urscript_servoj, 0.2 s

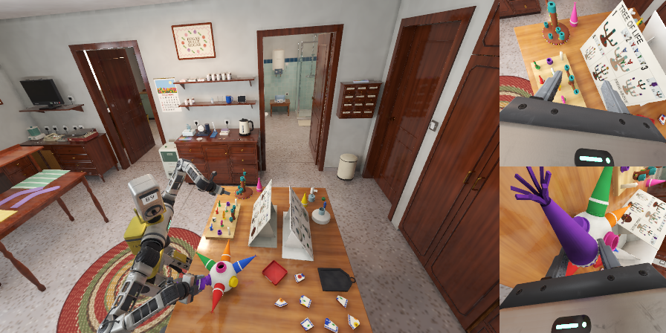R joints 124 115 -101 125 -61 79 -139, 312 -346 164, 42 58 -70, 26 67 70, 52. L joints 147 15 -114 92 -79 101 105, 459 134 353, 50 50 -71, 70 -71 0, 74. Torso joints 302. Base. Camera 542 -973 1176, 8 86 -51, 99 -12 -6
servoj([2.1682, 1.9995, -1.7681, 2.1834, -1.0593, 1.3794, -2.4286]) # right
rq_move(134) # right
servoj([2.5742, 0.2637, -1.9887, 1.6022, -1.3710, 1.7572, 1.8240]) # left
rq_move(84) # left
set_torso([0.302])
set_base([0.000, 0.000, 0.0000])

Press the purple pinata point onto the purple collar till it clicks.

servoj([2.1526, 2.0894, -1.8483, 2.2643, -1.0697, 1.3271, -2.6213]) # right
rq_move(158) # right
set_base([0.000, 0.000, 0.0001])
